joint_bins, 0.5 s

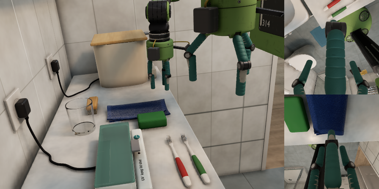R joints 100 48 -108 123 89 -78 45, 399 -164 931, 3 -1 -100, 49 -87 2, 42. L joints 96 60 -73 132 -72 104 -106, 340 211 1063, 0 0 -100, 0 -100 0, 102. Torso joints 730. Camera 515 627 1233, -6 -92 -38, -99 10 -9

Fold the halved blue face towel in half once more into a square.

110 125 107 137 78 149 154 104 129 128 129 127 129 129 128 255 126
